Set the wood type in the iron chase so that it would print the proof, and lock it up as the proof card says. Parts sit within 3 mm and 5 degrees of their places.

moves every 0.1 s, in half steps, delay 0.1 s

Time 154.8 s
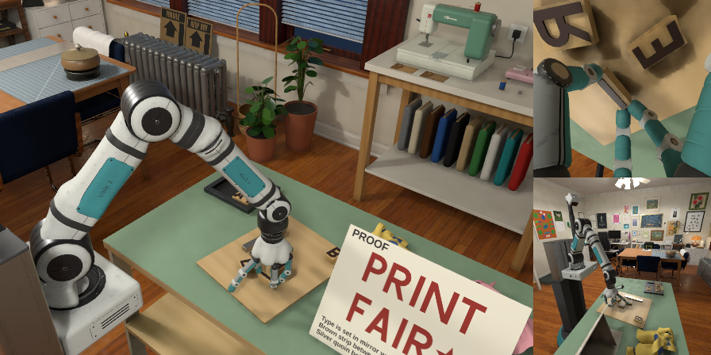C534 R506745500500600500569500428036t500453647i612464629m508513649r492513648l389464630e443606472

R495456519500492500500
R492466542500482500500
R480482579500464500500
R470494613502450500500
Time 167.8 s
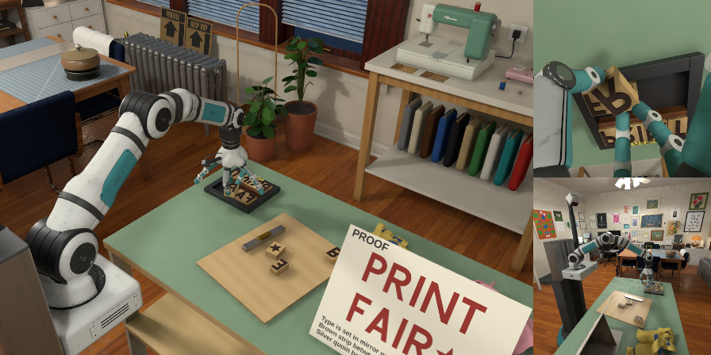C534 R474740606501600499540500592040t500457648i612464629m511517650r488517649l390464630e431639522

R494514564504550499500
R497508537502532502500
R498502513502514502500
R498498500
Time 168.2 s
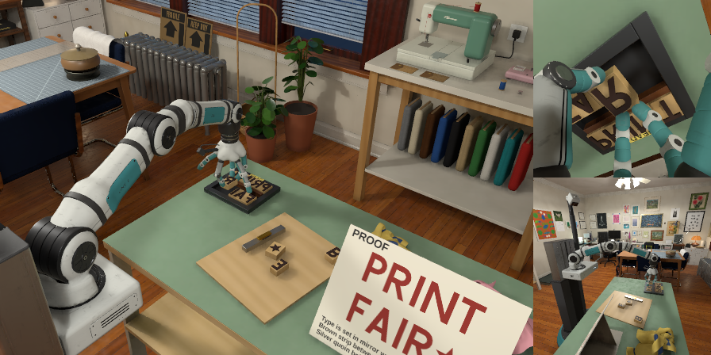C534 R473743616500600500563500578040t500457648i612464629m511517650r488517649l390464630e431651527

hold
hold
R502506498498500500500
R503514495496500501500
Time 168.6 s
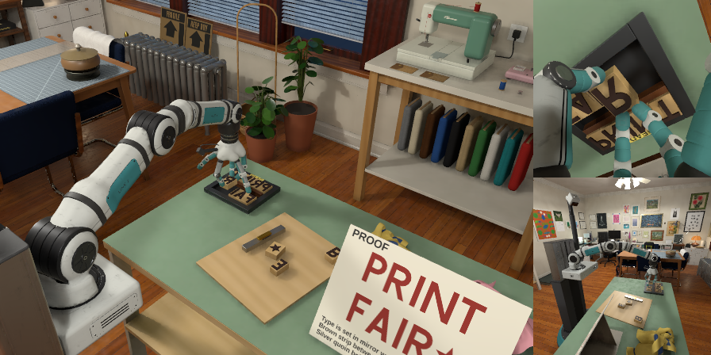C534 R473743616500600500563500578040t500457648i612464629m511517650r488517649l390464630e431652527

R501522494
R501522496
R501520494
R501516494
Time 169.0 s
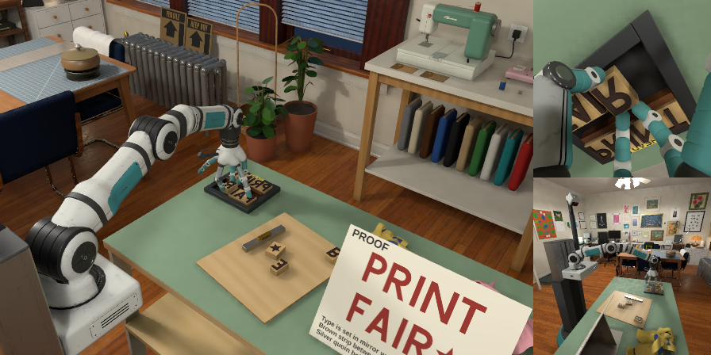C534 R473748616500600499563501578040t500457648i612464629m511517650r489517649l390464630e431655528

R502510489
R504504489
Rt500503499m499495497r502495497
Rt500505498r502494496
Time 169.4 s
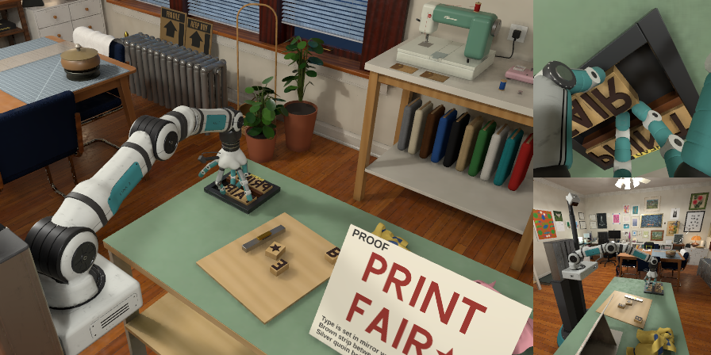C534 R473750615500600499563501578041t500457648i612464629m511517649r489517649l390464630e432654528

Rt500507497m500493497r502492496
R499500496t500511496m499490496r503490495
Rt500497498m501495497r498498498
Rt500490499m502498498r495502499
Rt500484499m502501499r494504500
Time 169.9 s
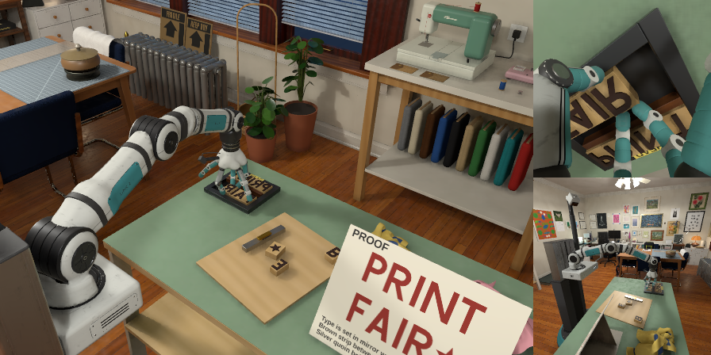C534 R473750615500600499563501578042t500453646i612464629m512516648r488516647l390464630e432655528

Rt500485500m503504501r494506501
Rt500497501m503505502r499504501
Rt500505501m501505503r502501501
Rt500508501m500502501
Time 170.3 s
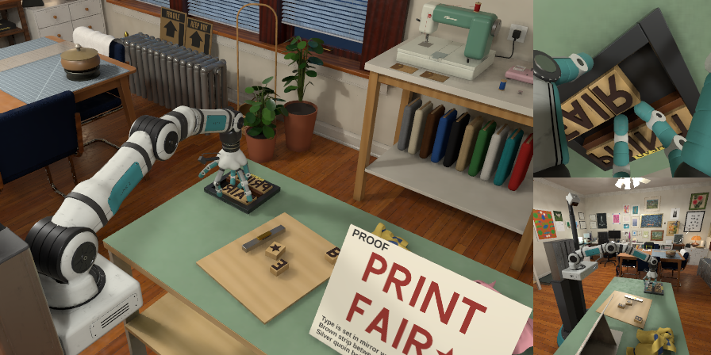C534 R473750614500600499563501578058t500441646i612464629m515520649r483522648l390464630e432654528

Rt500506500m500500499r501499499
Rt500505500m500500498
Rt500506500m500499498
Rt500503500
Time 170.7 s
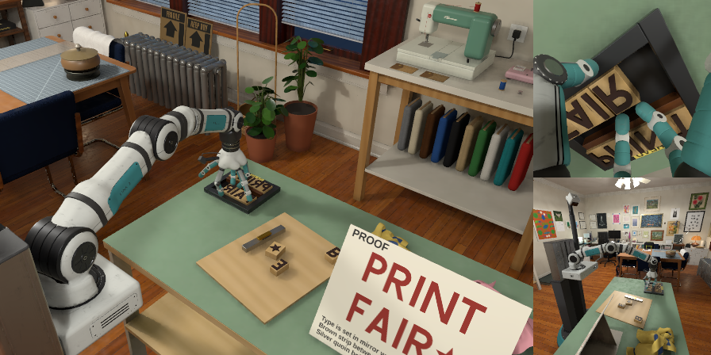C534 R473750615500600499563501578053t500448647i612464629m515521648r485521647l390464630e432654528

Rt500502500m500500499
hold
R499496496t500499500
R499486494t500498500
R499472492500504500500
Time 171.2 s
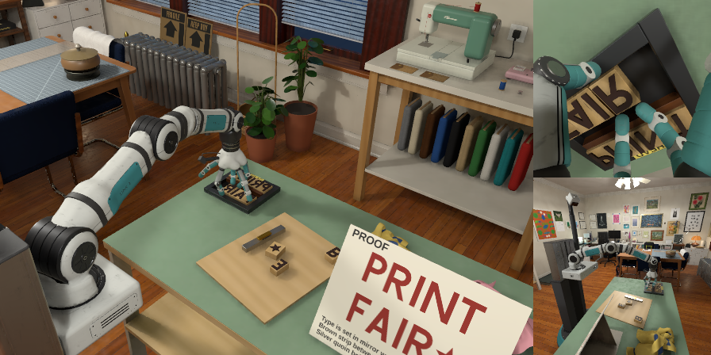C534 R473750614500600499563501578051t500450647i612464629m515521647r485521647l390464630e432653528

R503458485500514500500t500499500m501500500
R511454474500528500500
R523458447500556500500r499501499
R528470422500580498500
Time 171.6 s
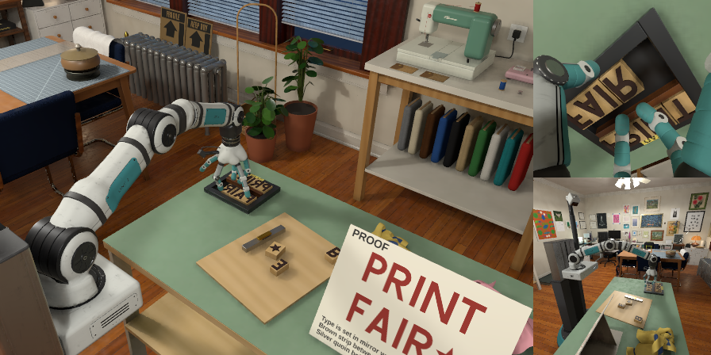C534 R475741610500600499575501567053t500448647i612464629m515521647r485521647l390464630e432643523

R532482409500590498500
R532492407500592500500
R534496408500594500500
R535496412500592498500
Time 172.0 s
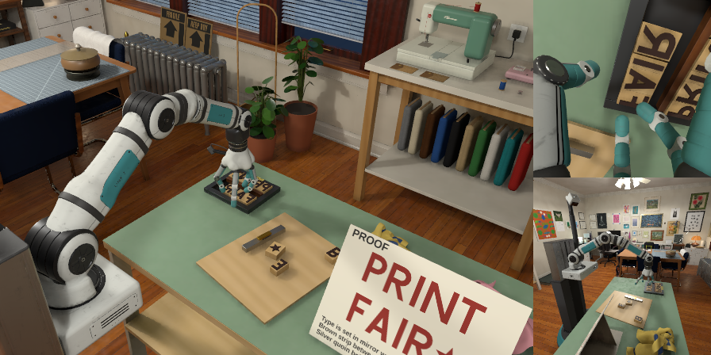C534 R482739591500600499600500504054t500448647i612464629m515521647r484522646l390464630e434629513

R537496414500592498500
R537496412500592500500
R538498408500592500500
R538498406500592500500
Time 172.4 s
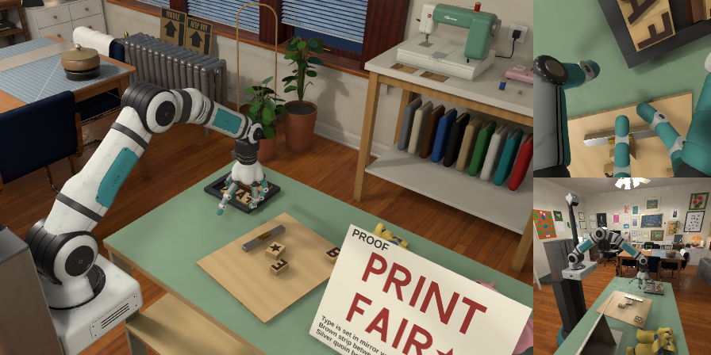C534 R490738572500600499579500439054t500448647i612464629m515521647r484522646l390464630e437620503

R536500410500592498500
R535500412500592498500
R535500412500592500500
R534498410500592500500
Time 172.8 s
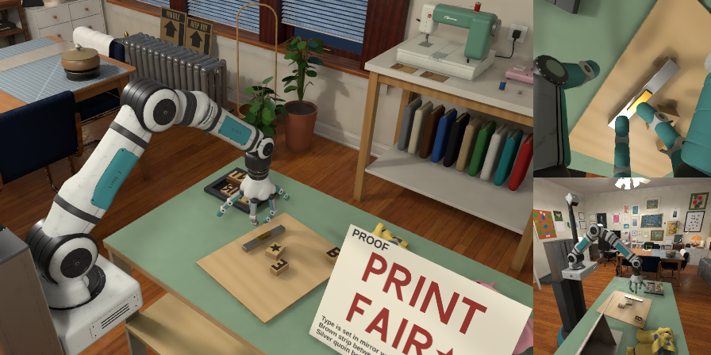C534 R498739553500600500520500402054t500448647i612464629m515521647r484522646l390464630e440615494

R534500410498592500500
R535504416498588500500
R527510436500566500500
R515510459500540500500
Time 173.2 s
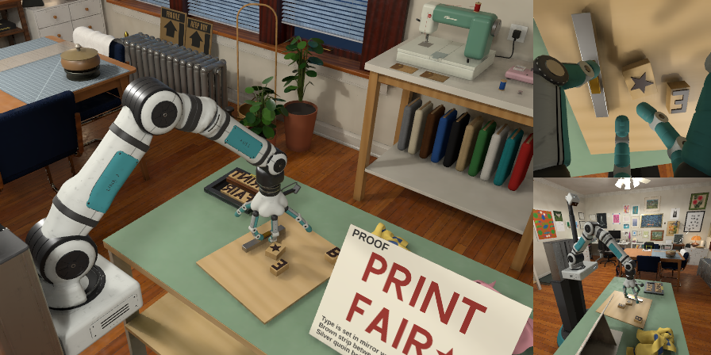C534 R506739535499600500455500411054t500448647i612464629m515521647r484522646l390464630e443613486

R505506481500518498500
R501502494500506498500
hold
hold
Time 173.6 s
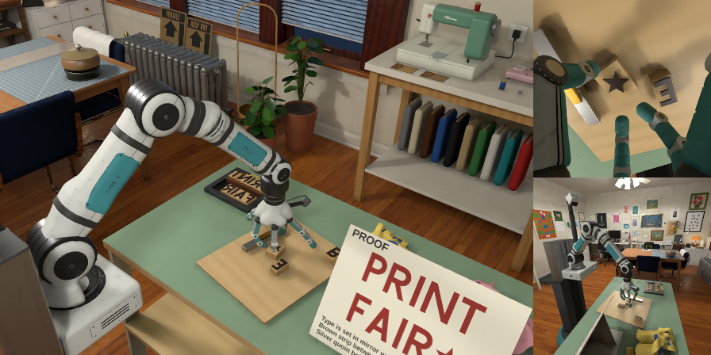C534 R508741531500600500444500417054t500448647i612464629m515521647r484522646l390464630e444613486

R498510498
R498522498
R500528498
R500528498
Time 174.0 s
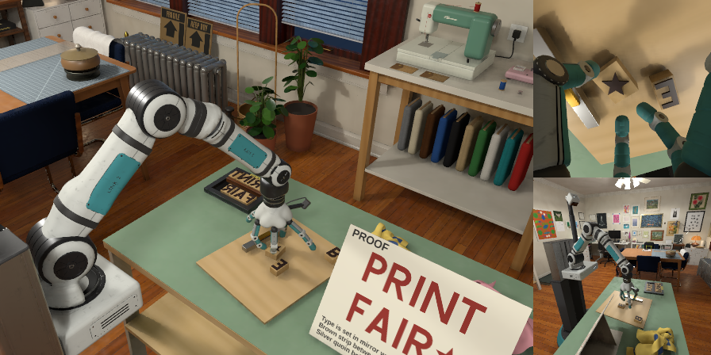C534 R507744531500600500444500417054t500448647i612464629m515521647r484522646l390464630e446615487

R500522498
R500516498
R500506498500500500500
hold
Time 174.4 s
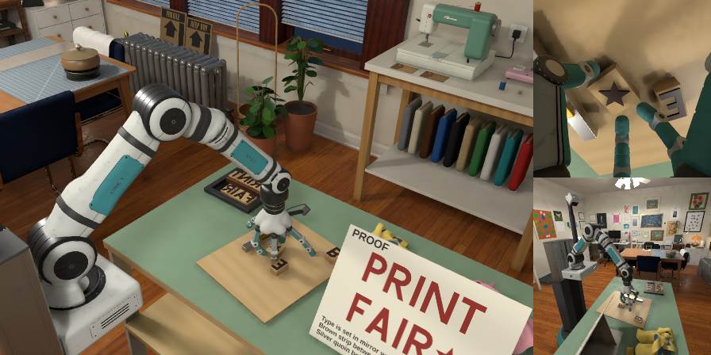C534 R508749531500600500444500417054t500448647i612464629m515521647r484522646l390464630e447617488

hold
Rt500511500m496495501r504495501
hold
Rm496495500r504495500
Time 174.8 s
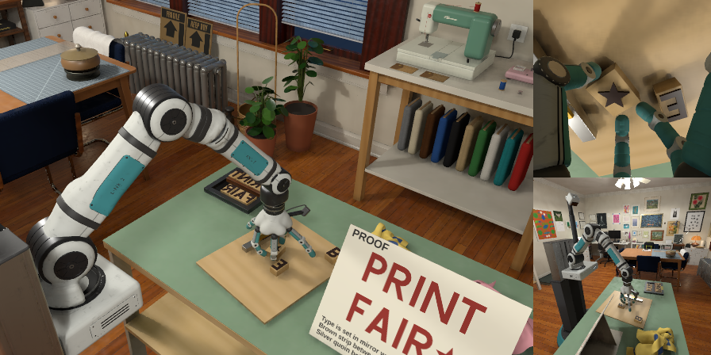C534 R508749531500600500444500417045t500455647i612464629m514519648r486519648l390464630e447617488

Rt500506500m495493498r504494500
Rt500509499m495491497
Rt500512497m495490496r502494500
Rt500515496m495489495r503491498
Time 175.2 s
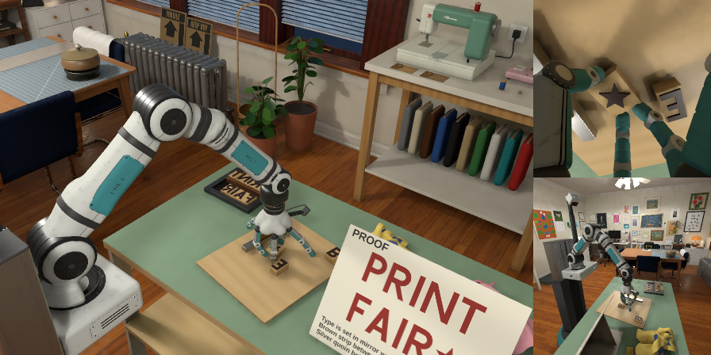C534 R508749531500600500444500417041t500457648i612464629m512518649r488518650l390464630e447617488

Rt500517494m494487494r504489496
Rt500519493r505486494
hold
hold
R498486498
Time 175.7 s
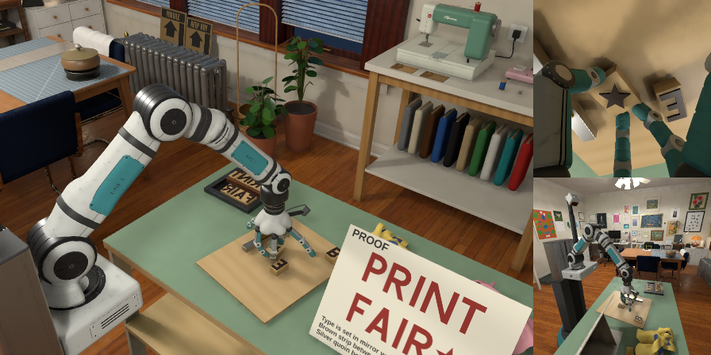C534 R508749531500600500444500417041t500457647i612464629m511518649r488518650l390464630e447617488

R497472496t500504499m497492496r502495497
R499458496t500505499m497490495r502494497
R500452498500498500500t500508498m497487494r501493496
R492456512500486500500t500512497m496486493r502491495
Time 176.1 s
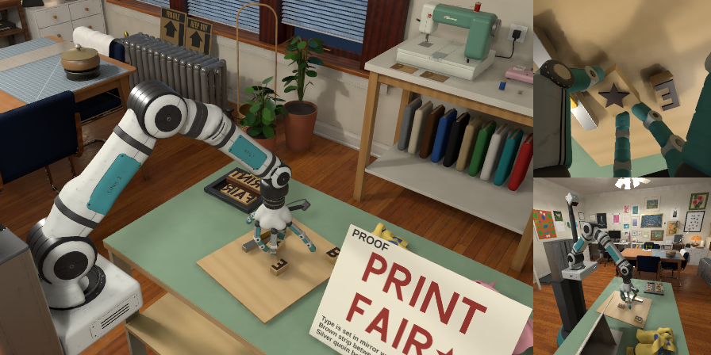C534 R507741531500600500444500417041t500455647i612464629m511516648r488516649l390464630e444613486

R485466531500470500500t500516496m496486493r503490495
R474478560500444500500t500520495m496486493r504488494
R463490584500420500500
R456498593500410500500
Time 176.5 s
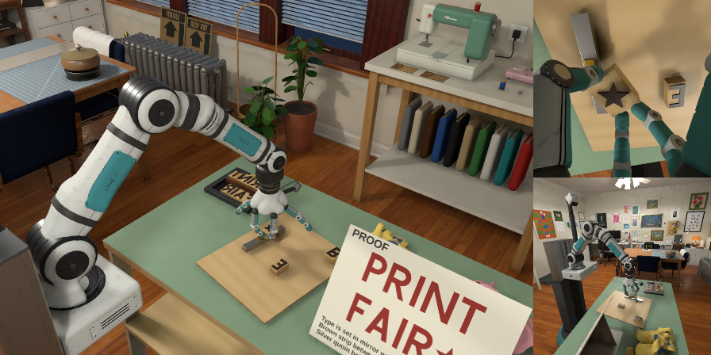C534 R502736543500600500482500402039t500455648i612464629m511515648r489516648l390464630e440613490

R455498596502408500500t500506499m498497499r503497499
R456498593502408500500t500509497m497495498r504495497
R458498593500408500500t500513496m496493497r506492496
R458498593500408500500t500517494m494489494r506489494
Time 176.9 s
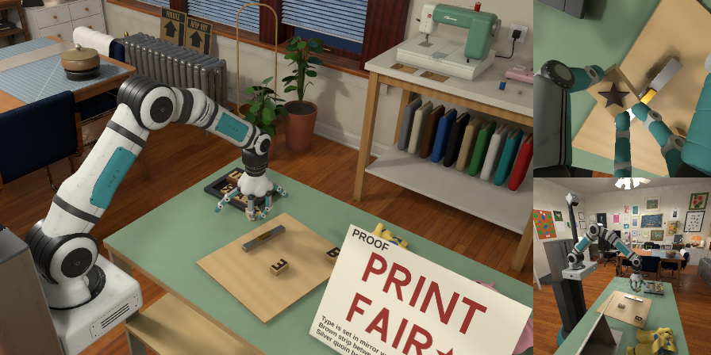C534 R492736564501600499550499413040t500455647i612464629m511517648r490517648l390464630e437617500

R458498593502408500500t500520493m494487493r506487493
R458498591502408500500t500522492m495487493r504486493
R458500593502408500500
R456500593500408500500
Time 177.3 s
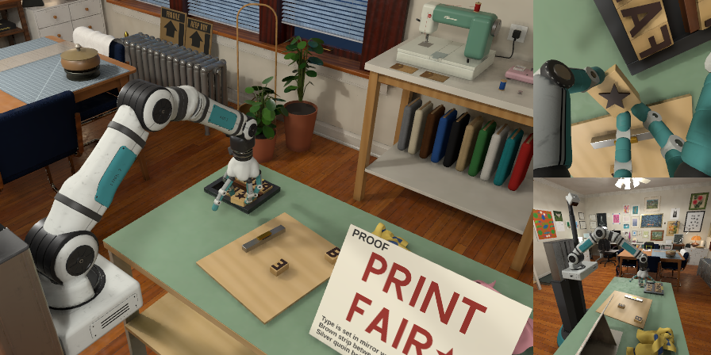C534 R483737585501600500594499466039t500457647i612464629m510517648r490517648l390464630e433624510

R456500593500408500500
R456504592502408500500
R454510592502408500500
R454516592502406500500
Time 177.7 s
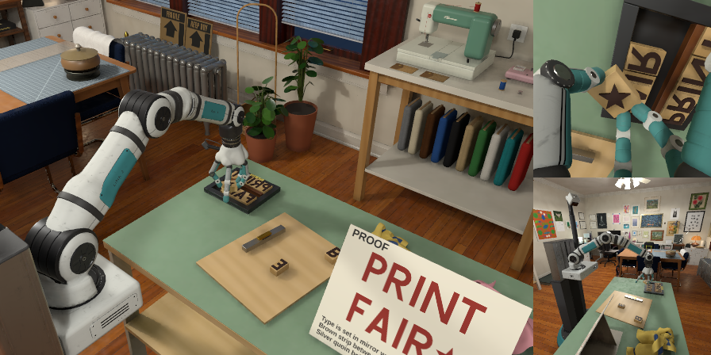C534 R473738606501600500594499535039t500457647i612464629m510517648r490517648l390464630e430637521

R455520588500412500500
R467518565500434500500
R481514538502458500500
R493506516502480500500
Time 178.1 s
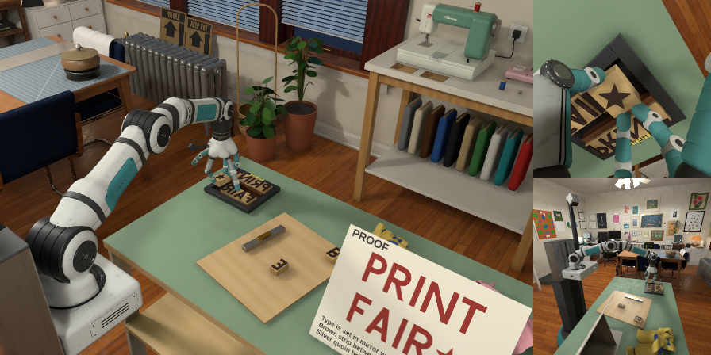C534 R465742621501600500564499576039t500457647i612464629m510517648r490517648l390464630e427652529

hold
hold
R502496498502502500500
hold
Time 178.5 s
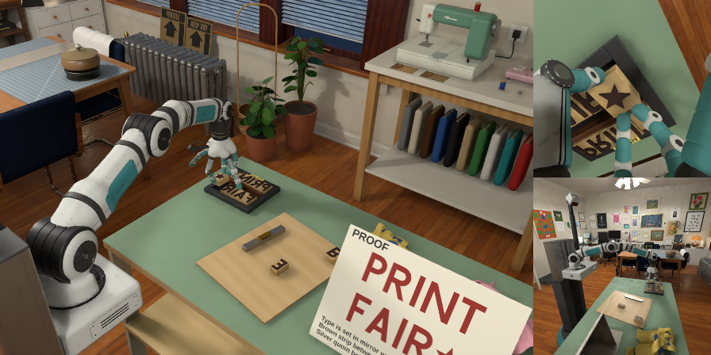C534 R465743622501600501563499578039t500457647i612464629m510517648r490517648l390464630e427653530

hold
R499498496
hold
R502500498499500504500
R504506499496500509500
R506512499496500509500
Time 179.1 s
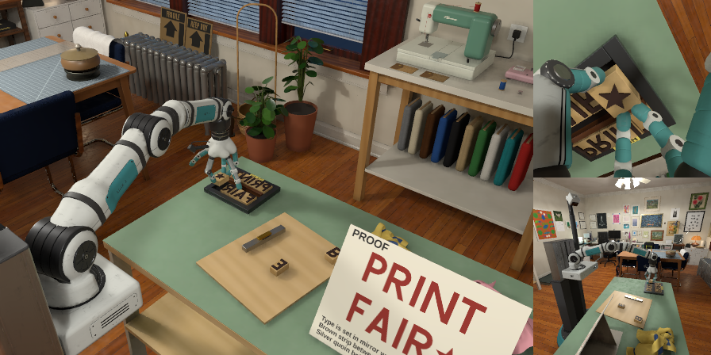C534 R465743622499600500563500578039t500457647i612464629m510517648r490517648l390464630e428658530

R502512498
R501506494
R504504489
R508504488
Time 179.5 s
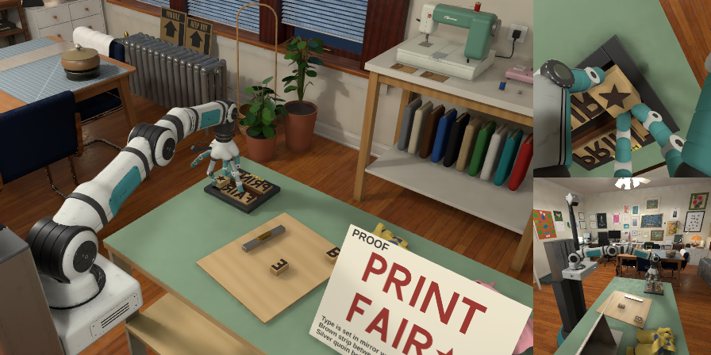C534 R466746622496600499563504578039t500457647i612464629m510517648r490517648l390464630e429660531

R505506493
R499508496
R497514494
R497514494
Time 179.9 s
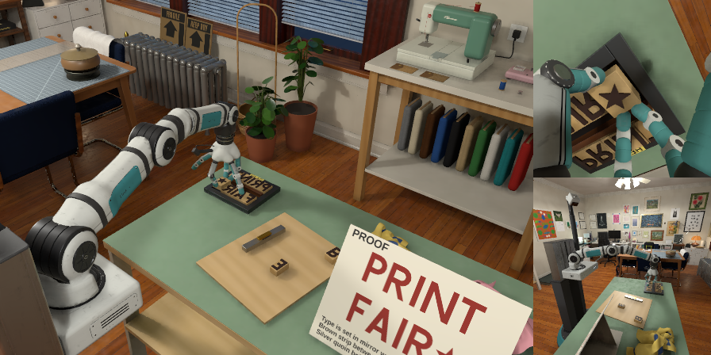C534 R466748621496600499563504578039t500457647i612464629m510517648r490517648l390464630e429661531

R497510494
R497504494
hold
hold
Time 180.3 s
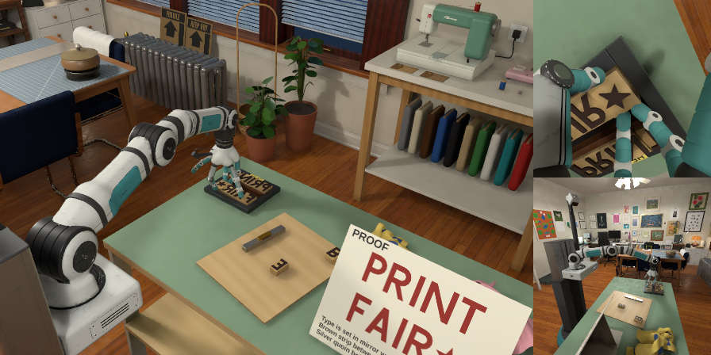C534 R466750620496600499563504578039t500457646i612464629m510517648r490517648l390464630e429661531

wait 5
Rt500487500m504506500r496506500
Rt500483499m504505500r496505500
Rt500482499m504505500r496505500
Rt500492500m503504500r497504500
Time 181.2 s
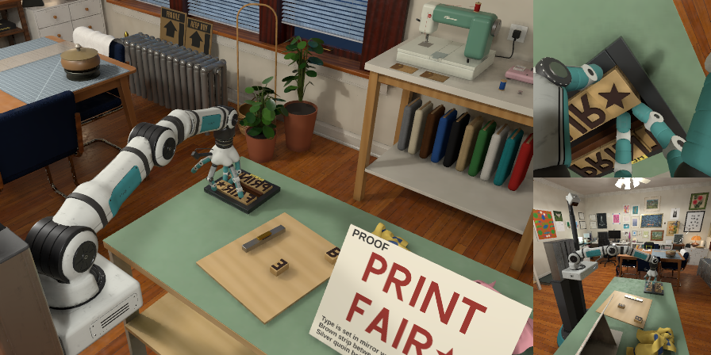C534 R466750620496600498563504578053t500445646i612464629m513521648r487521648l390464630e429661531

R499496496t500504501m502501500r498501500
Rt500508501m501499499r499499499
Rt500507500
Rt500504500
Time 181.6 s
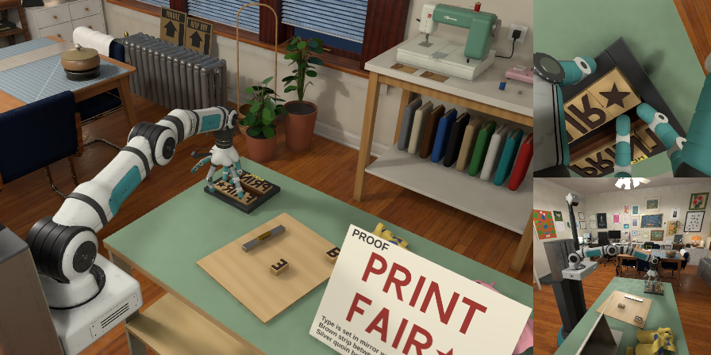C534 R466750620496600499563504578055t500446647i612464629m515522647r485522647l390464630e429660530

hold
Rr499500500
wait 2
R497484494t500493500i444519517m519526500r481526500l555518516
R494468491t500490500i447517517m521528500r479529500l552517516
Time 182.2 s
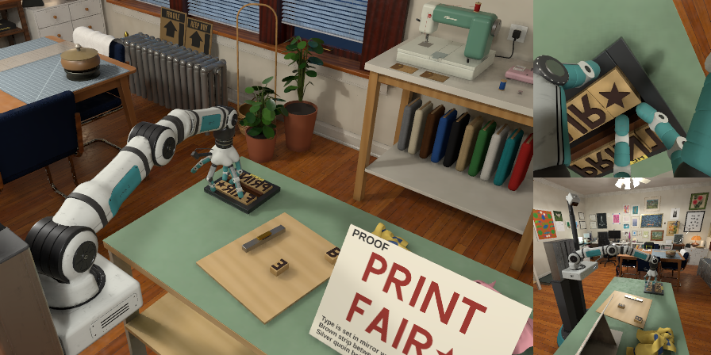C534 R466750620496600498563504578054t500449647i610464630m515522647r484522647l391465631e429659530

R497454492t500487500i459513511m520527499r480528499l540513511
R501454494t500488500i491503501m513517498r487518498l509503501
R508462486500512500500t500489500i505499500m509513499r491512499l495498500
R517472470498530500500t500489500i509497500m508511500r493510500l491497500
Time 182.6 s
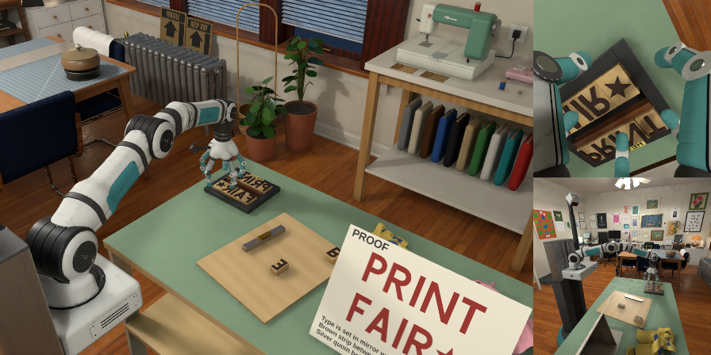C534 R465741619496600499564503577114t500434647i563479646m538552647r462552647l437480647e429652528

R530484442498558498500t500489500i511497500m508510500r493510500l489496500
R540494417498582498500t500488500i511496500m507510500r493510500l489496500
R540496407498592498500t500489500i511496500m507509500r493510500l489496500
R540498409497594496500t500491500i511496500m507509500r493509500l489497500
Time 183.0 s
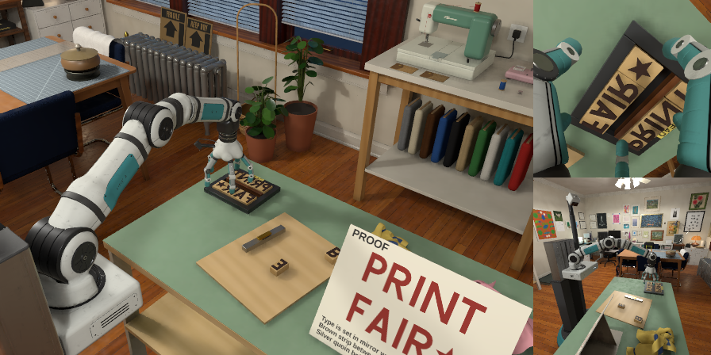C534 R472739606497600499593504538144t500419647i576475647m547565647r453565647l424475647e432637520

R541500411497594496500t500493500m505507500r495506500l492498500
R540500409498594498500t500495500l496499500
R542496407498594498500
R542494407498594498500
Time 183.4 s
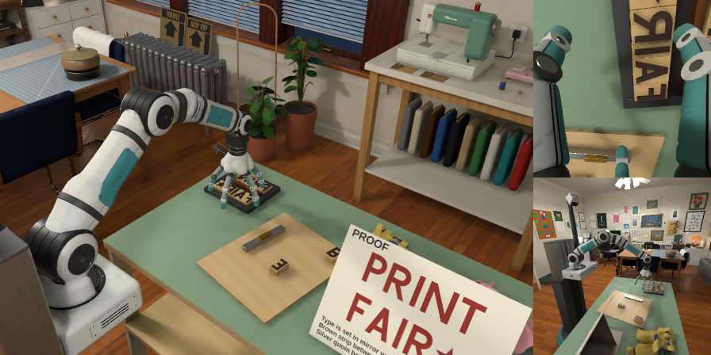C534 R481739587498600500595502467158t500410647i586472647m553573647r447573647l414472647e435626510

R542494407500594498500
R540496407499594496500
R540500405498594498500
R538502408498590498500
